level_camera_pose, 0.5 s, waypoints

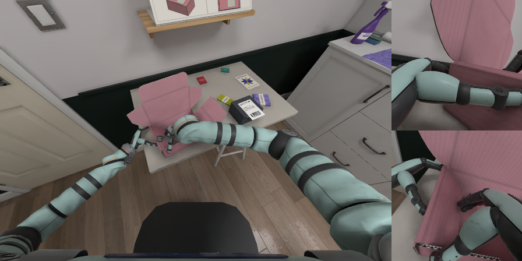R -120 500 264, -37 89 -25, -23 18 96, 81, tips 14 -8 102, 18 90 104, 3 89 105. L -188 522 321, 87 34 36, 20 43 -88, 72, tips 70 16 82, 16 -72 106, 3 -65 105. Base. Head 0 47. Camera 1314, 0 84 54, 100 0 0
R470625316463589475477518596081t500500500i500500500m500500500 L453631330587534536520543412072t500500500i500500500m500500500 B500500500 E500500

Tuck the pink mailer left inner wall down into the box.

R468627315467583455464533588081t501502500i500498501 L453631330587534536520543412070t500499501i501502500m500502500 E501500
